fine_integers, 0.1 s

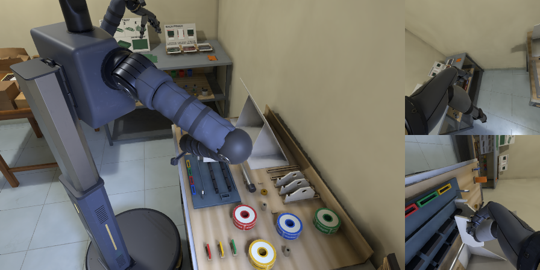R 349 -260 112, 53 -38 -76, 50 86 -7, 0, tips 17 40 124, 21 55 126, 5 53 124, -13 48 122, -28 51 110. L 528 295 481, 0 0 -100, -100 0 0, 96, tips 15 12 123, 21 -106 124, 4 -106 125, -13 -107 122, -28 -104 102. Base. Camera -305 -808 891, 58 53 -62, 67 -75 -1
34896,-26036,11164,6054,23817,-3243,0,1689,3961,12377,2075,5520,12603,451,5252,12431,-1265,4844,12167,-2791,5116,10957,52788,29539,48116,22211,-22201,-7,9600,1503,1198,12309,2112,-10566,12424,398,-10620,12530,-1256,-10691,12154,-2816,-10436,10223,0,0,0

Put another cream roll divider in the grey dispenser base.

34261,-24247,10553,6050,23817,-3231,0,1589,6961,10777,1938,3318,11531,488,4553,12067,-1163,4380,11949,-2798,5110,10957,52781,29520,48134,22213,-22202,-5,9600,1502,1198,12309,2112,-10566,12424,398,-10620,12530,-1257,-10690,12154,-2817,-10436,10223,-28,-1,-2
